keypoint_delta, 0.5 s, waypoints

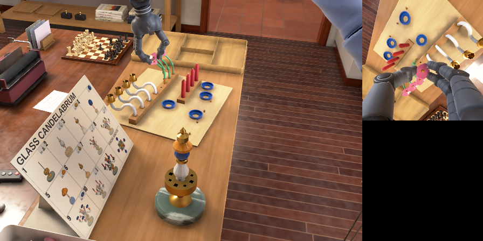R -89 658 1305, 17 98 8, -95 19 -27, 19, tips 0 -22 177, 15 20 178, -15 20 178. Base. Camera 861, 2 59 80, 100 -3 0

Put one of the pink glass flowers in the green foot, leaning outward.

R580467390473506503507499501t500512496i500492497m500491497 B500500500
